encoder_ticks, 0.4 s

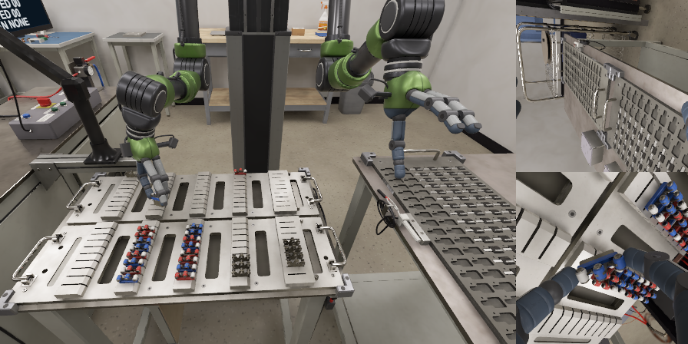R joints 7 3 103 -20 -107 -53, 525 -289 100, 42 13 -90, 64 66 40, 59, tips 0 -27 146, 12 25 150, -12 74 147. L joints 0 14 113 0 -106 0, 670 221 304, 88 0 -47, -47 0 -88, 126, tips 0 75 145, 12 -74 147, -12 -74 147. Torso joints 694. Base. Camera 987 -71 512, -79 6 -61, 6 100 2
2132,2081,3217,1817,829,1448,59,0,-27,146,12,25,150,-12,74,147,2049,2211,3339,2050,847,2050,126,0,75,145,12,-74,147,-12,-74,147,694,0,0,2048

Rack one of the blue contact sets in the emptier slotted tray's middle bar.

2097,1942,3351,2015,793,2043,56,0,-25,146,12,21,150,-12,74,147,2048,2212,3337,2050,848,2050,126,0,75,145,12,-74,147,-12,-74,147,694,0,0,2048
